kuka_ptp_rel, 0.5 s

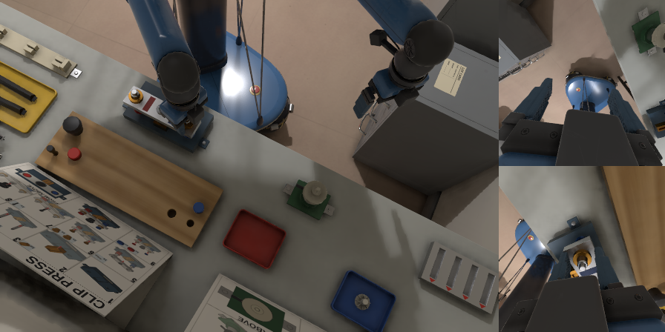R joints -1 -5 103 0 -98 -25, 408 -210 95, 0 0 -100, 44 -90 0, 42. L joints -4 21 90 0 -111 4, 553 186 203, 0 0 -100, 0 -100 0, 94. Torso joints 830. Base. Camera 812 -277 1011, -26 17 -95, 36 93 7

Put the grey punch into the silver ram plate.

R: PTP_REL {A1 1.98, A2 0.11, A3 6.57, A4 0.02, A5 -6.68, A6 -1.96}
